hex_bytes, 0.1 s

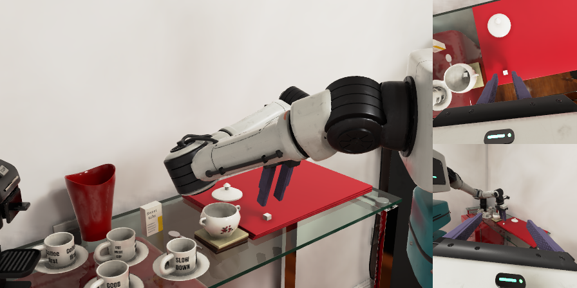R 592 348 1101, -99 7 13, 14 5 99, 128. L 119 559 1168, -17 95 25, 83 0 56, 40. Camera 638, -1 34 94, 100 2 0

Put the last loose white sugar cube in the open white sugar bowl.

8008008008008008000008057FC86C8088007E5B04
